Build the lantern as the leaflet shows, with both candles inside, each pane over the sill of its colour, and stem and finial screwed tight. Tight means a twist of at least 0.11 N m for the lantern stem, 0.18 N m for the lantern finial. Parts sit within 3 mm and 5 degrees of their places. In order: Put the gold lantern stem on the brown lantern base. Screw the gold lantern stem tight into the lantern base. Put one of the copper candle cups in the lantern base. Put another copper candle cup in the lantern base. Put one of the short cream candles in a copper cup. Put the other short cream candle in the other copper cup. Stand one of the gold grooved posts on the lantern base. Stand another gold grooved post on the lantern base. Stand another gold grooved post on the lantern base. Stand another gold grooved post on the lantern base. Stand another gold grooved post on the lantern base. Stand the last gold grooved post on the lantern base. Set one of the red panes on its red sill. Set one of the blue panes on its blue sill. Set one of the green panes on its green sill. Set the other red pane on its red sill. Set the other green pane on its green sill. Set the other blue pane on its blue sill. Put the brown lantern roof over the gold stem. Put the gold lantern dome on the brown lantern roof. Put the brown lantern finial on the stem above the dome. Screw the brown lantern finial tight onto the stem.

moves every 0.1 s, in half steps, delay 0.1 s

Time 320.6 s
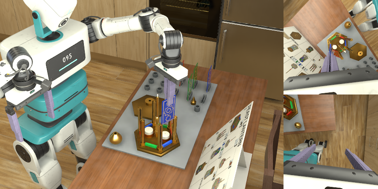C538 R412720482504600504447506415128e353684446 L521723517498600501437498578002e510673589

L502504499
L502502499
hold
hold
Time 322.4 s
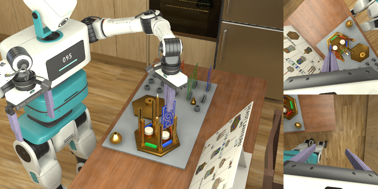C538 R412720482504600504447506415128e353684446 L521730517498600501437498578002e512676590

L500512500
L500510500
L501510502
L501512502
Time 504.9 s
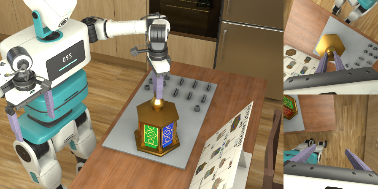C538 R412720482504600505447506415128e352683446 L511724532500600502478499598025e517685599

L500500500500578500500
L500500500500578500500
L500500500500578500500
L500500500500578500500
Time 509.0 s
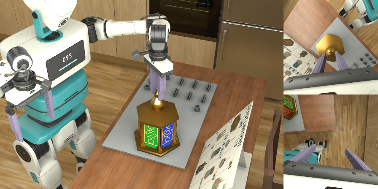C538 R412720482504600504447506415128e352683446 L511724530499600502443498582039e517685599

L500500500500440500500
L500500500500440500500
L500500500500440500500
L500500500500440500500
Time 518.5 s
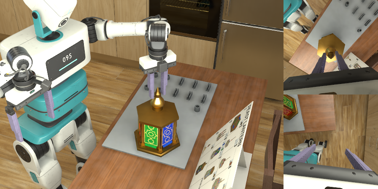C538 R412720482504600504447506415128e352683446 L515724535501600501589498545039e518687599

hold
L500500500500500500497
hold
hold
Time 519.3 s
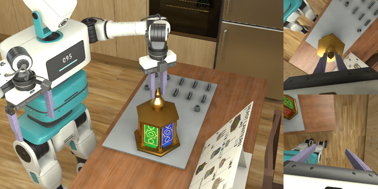C538 R412720482504600504447506415128e352683446 L516724535501600501589498545033e518687600

L500500500500500500497
hold
L500500500500500500497
hold
L500500500500500500497
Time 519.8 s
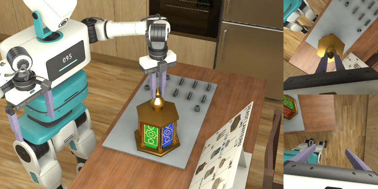C538 R412720482504600504447506415128e352683446 L516724535501600501589498545025e518687600

hold
L500500500500500500497
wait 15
L500500500500500500514
hold
hold
hold
hold
hold
hold
hold
hold
hold
hold
hold
hold
hold
L500500500500486500500
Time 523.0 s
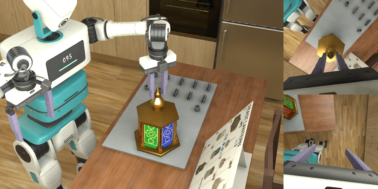C538 R412720482504600504447506415128e352683446 L516724535501600501589498545039e518687600

L500500500500462500500
L500500500500444500500
L500500500500440500500
L500500500498440501500
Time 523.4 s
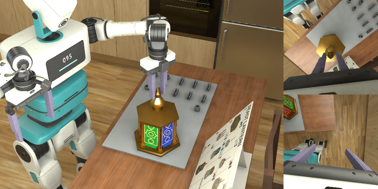C538 R412720482504600504447506415128e352683446 L514724535501600501575498566039e517686600

L500500500498440501500
L500500500500440500500
L499500498500440500500
L499500498498440501500
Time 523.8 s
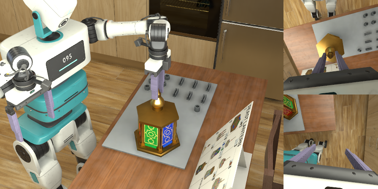C538 R412720482504600504447506415128e352683446 L512724534500600501538499593039e517686600

L500500500498440501500
L501500502500438500500
L500500500500438500500
L500500500500440500500
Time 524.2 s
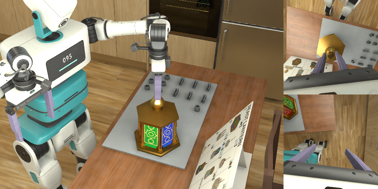C538 R412720482504600504447506415128e352683446 L511724533500600501492499600039e517685600

L500500500498440501500
L500500500498440501500
L500500500500440500500
L500500500500440500500
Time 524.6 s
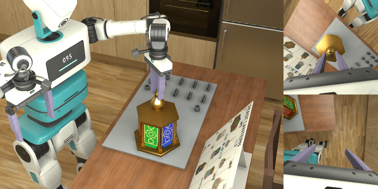C538 R412720482504600504447506415128e352683446 L510724530499600500448500585039e517685601

L500500500498440501500
L501500502498440501500
L500500500500440500500
L500500500500440500500
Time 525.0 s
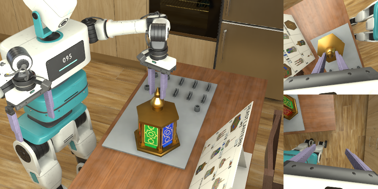C538 R412720482504600504447506415128e352683446 L511724528499600499415500553039e517684601

L499500498498440501500
L500500500498440501500
L500500500500440500500
L500500500500438500500
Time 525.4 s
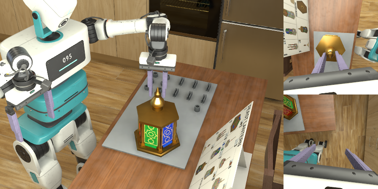C538 R412720482504600504447506415128e352683446 L512724527499600498401499515039e517684601

L500500500500438500500
L501500502500440500500
L501500502498454501500
L500500500498478501500
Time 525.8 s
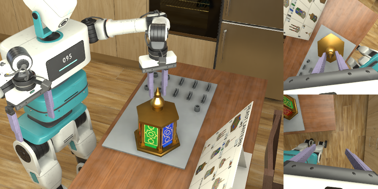C538 R412720482504600504447506415128e352683446 L515724526500600498407499464039e517683601

hold
hold
hold
hold
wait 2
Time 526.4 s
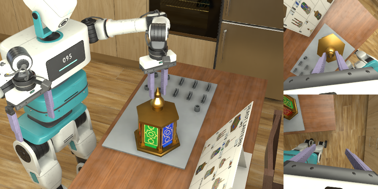C538 R412720482504600504447506415128e352683446 L515724526500600497411499455039e517683602

L500500500500500500497
hold
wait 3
L500500500500500500497
hold
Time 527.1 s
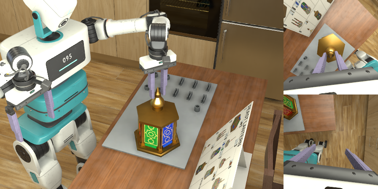C538 R412720482504600504447506415128e352683446 L515724526500600497411499455033e517683602

L500500500500500500497
hold
L500500500500500500497
hold
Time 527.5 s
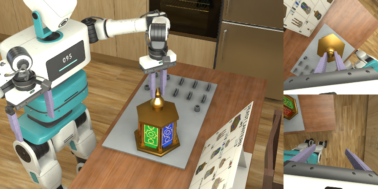C538 R412720482504600504447506415128e352683446 L515724526500600497411499455027e517683602

L500500500500500500497
hold
L500500500500500500497
hold
L500500500500500500497
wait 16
L500500500500508500500
L500500500500520500500
L500500500500528500500
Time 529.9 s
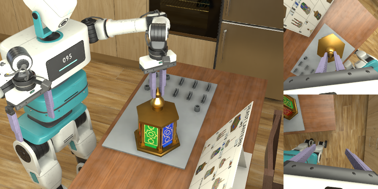C538 R412720482504600504447506415128e352683446 L515724526500600497410499457025e517683602

L500500500502530499500
L500500500502530499500
L500500500500530500500
L500500500500530500500
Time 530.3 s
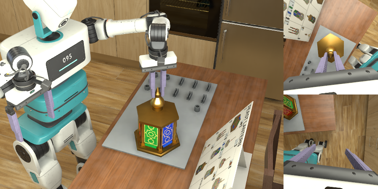C538 R412720482504600504447506415128e352683446 L514724526500600498403499478025e517683601

L500500500500530500500
L500500500500530500500
L500500500500530500500
L500500500500530500500
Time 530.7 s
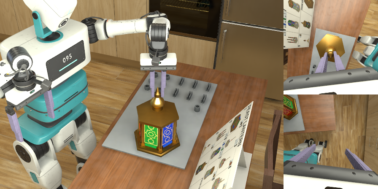C538 R412720482504600504447506415128e352683446 L513724526499600498400499498025e517684601

L500500500500530500500
L500500500502530499500
L499500498502530499500
L499500498500530500500
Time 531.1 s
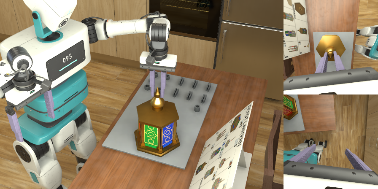C538 R412720482504600504447506415128e352683446 L512724527499600498403499524025e517684601

L499500498500530500500
L500500500500530500500
L500500500500530500500
L500500500500524500500
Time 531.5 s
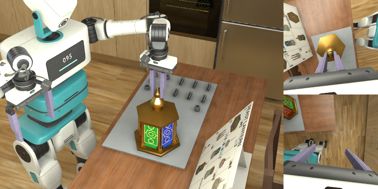C538 R412720482504600504447506415128e352683446 L512724528499600499410499543025e517684601

hold
hold
hold
L499500498500516500500
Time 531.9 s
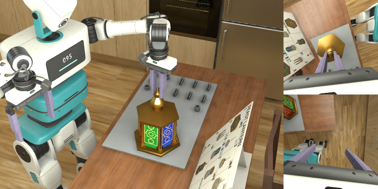C538 R412720482504600504447506415128e352683446 L511724528499600499416499555025e517685601

L499500498500546500500
L499500498500566500500
L500500500500572500500
L500500500500574500500
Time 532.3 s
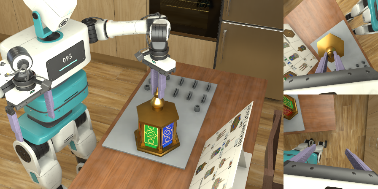C538 R412720482504600504447506415128e352683446 L511724530499600500436499577025e517685600

L500500500502574499500
L499500498500572497500
L499500498500572500500
L499500498500572500500
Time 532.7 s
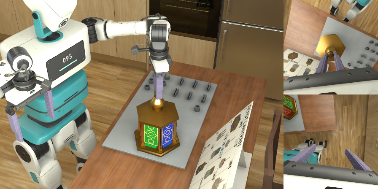C538 R412720482504600505447506415128e352683446 L511724532500600501487499599025e517686600

L499500498500574500500
L500500500500574500500
L500500500502572499500
L500500500502572499500
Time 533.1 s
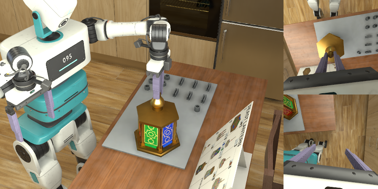C538 R412720482504600504447506415128e352683446 L513724534500600501542499591025e517687599

L500500500500572500500
L500500500500572500500
L499500498502556499500
L500500500502526499500
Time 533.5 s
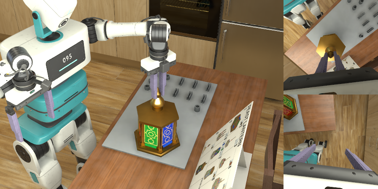C538 R412720482504600504447506415128e352683446 L515724535501600501579499561025e517687599

L500498500500506500500
hold
hold
L500500500500500500514
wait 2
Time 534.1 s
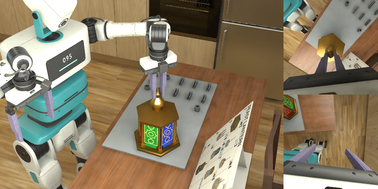C538 R412720482504600505447506415128e352683446 L516724535501600501589499545025e517687598

hold
hold
hold
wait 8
L500500500500486500500
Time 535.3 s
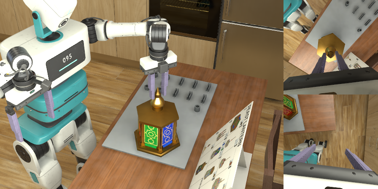C538 R412720482504600504447506415128e352683446 L516724535501600501589499545039e517687598

L498500501500462500500
L498500501500444500500
L500500500500440500500
L500500500498440501500
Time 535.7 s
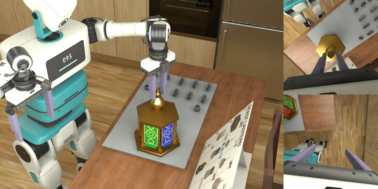C538 R412720482504600504447506415128e352683446 L514724535501600501571499570039e517687599

L500500500498440501500
L498500501500440500500
L498500501500440500500
L500500500500440500500
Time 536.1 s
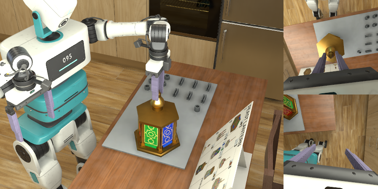C538 R412720482504600504447506415128e352683446 L512724534500600501532499595039e517687599

L500500500498440501500
L500498500498440501500
L498498501500440500500
L499500498500438500500
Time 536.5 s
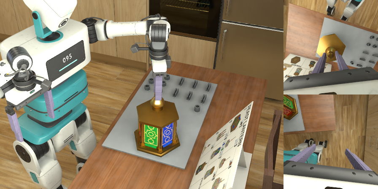C538 R412720482504600504447506415128e352683446 L511724532499600500486500599039e518686600

L499502498498440501500
L500502500498440501500
L501500502500440500500
L500500500500440500500
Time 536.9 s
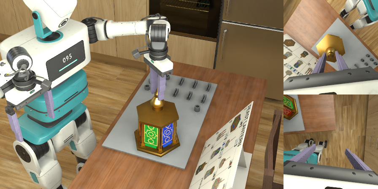C538 R412720482504600504447506415128e352683446 L511724530499600499443500582039e518686600

L500500500498440501500
L502500499498440501500
L502500499501440502500
L500500500501440502500
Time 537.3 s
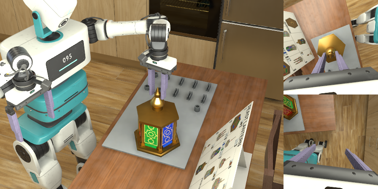C538 R412720482504600504447506415128e352683446 L511724528499600498415500553039e518686600

L500498500500440500500
L500498500499438498500
L500500500498438501500
L500502500498440501500
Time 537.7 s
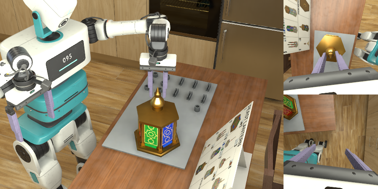C538 R412720482504600504447506415128e352683446 L513724526500600498400500503039e517685600

L500500500500440500500
L498500501500440500500
L498500501500454500500
L500500500500478500500
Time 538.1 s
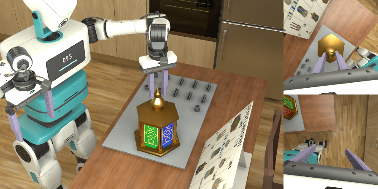C538 R412720482504600505447506415128e352683446 L515724525500600497409499459039e517684601

hold
hold
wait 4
L502500499500500500497
hold
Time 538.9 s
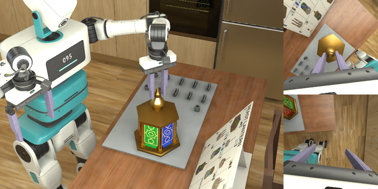C538 R412720482504600504447506415128e352683446 L515724525500600497411499455039e517684601

L500500500
hold
L500500500500500500497
hold
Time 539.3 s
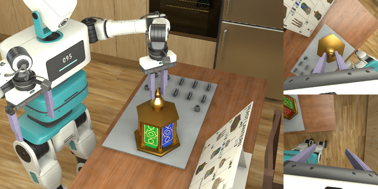C538 R412720482504600504447506415128e352683446 L515724525500600497411499455033e517684601

L500500500500500500497
hold
L500500500500500500497
hold
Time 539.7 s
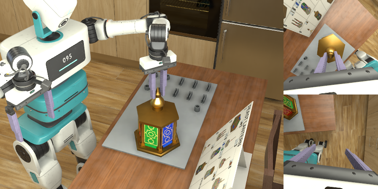C538 R412720482504600504447506415128e352683446 L515724525500600497411499455027e517684601

L500500500500500500497
hold
L500500500500500500497
hold
L500500500500500500497
hold
hold
hold
hold
L500500500500500500497
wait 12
L500500500500518500500
L498500501500550500500
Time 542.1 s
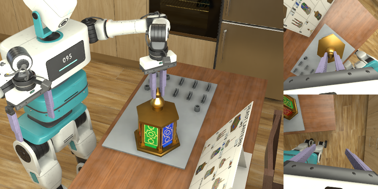C538 R412720482504600504447506415128e352683446 L515724525500600497411499455025e517684601

L498500501500572500500
L500500500500578500500
L500500500502578499500
L498500501502578499500
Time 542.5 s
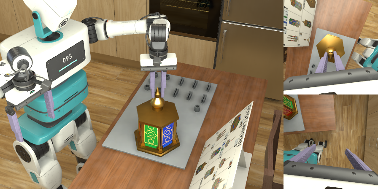C538 R412720482504600505447506415128e352683446 L513724526499600498400499500025e517685601

L498500501500578500500
L500500500500578500500
L500500500502578499500
L500500500502578499500
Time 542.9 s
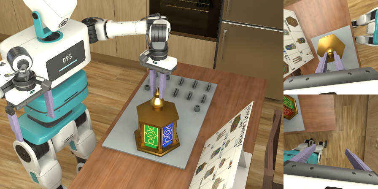C538 R412720482504600505447506415128e352683446 L511724528498600498414499550025e518686600

L500500500500578500500
L498500501500578500500
L498500501499578498500
L500500500500578500500
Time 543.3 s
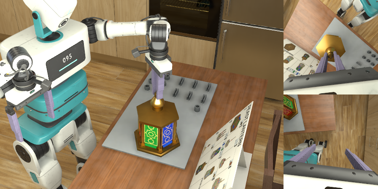C538 R412720482504600504447506415128e352683446 L510724531498600500464499593025e517687599

L501500502502578499500
L501500502502578499500
L500500500502578499500
L501500502500578500500
